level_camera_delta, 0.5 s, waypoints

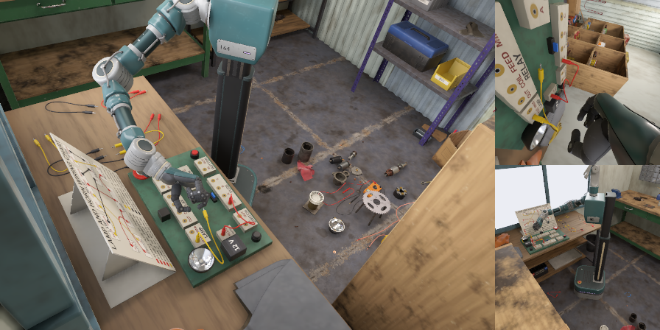R -28 866 586, 38 42 -83, 91 0 42, 8, tips 17 30 106, 18 63 108, 6 43 74, -10 41 66, -21 39 59. Base. Camera 1791, 10 74 67, 99 -14 0

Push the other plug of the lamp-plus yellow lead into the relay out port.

R505504514508507502505t500497500i500503500m500500500r500500500l499500500 B500500499
